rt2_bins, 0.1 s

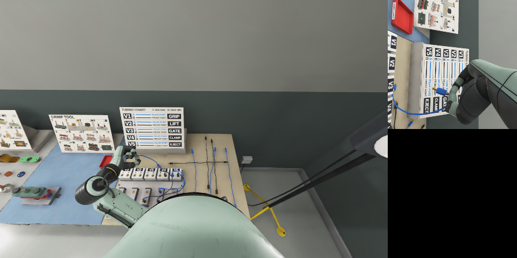R 447 280 304, 51 -56 -66, 79 60 11, 0, tips 23 47 129, 25 62 131, 9 54 76, -13 52 68. Base. Head 0 49. Camera 108 0 903, 66 0 -75, 0 -100 0

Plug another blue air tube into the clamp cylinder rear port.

0 118 128 116 124 127 129 254 128 128 128 128 128 128 128 128 128 128 128 128 128 128 128 128 128
